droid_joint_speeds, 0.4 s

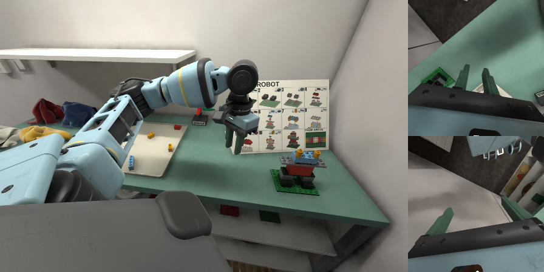R joints 33 119 48 122 -36 108 -126, 270 -310 326, 0 0 -100, 0 100 0, 110. L joints 132 70 -84 113 100 -104 49, 449 368 131, 0 1 -100, -8 100 1, 30. Torso joints 342. Base. Head 60 33. Camera 179 78 422, 41 73 -55, 87 -49 0

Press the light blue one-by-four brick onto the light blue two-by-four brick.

[0.00, 0.00, 0.00, 0.00, 0.00, 0.00, 0.00, 0.00, -0.09, 0.91, 0.09, 0.50, -0.01, -0.01, 0.82, 0.73, 0.000, 0.000, 0.000, 0.000, 0.00, 0.00]
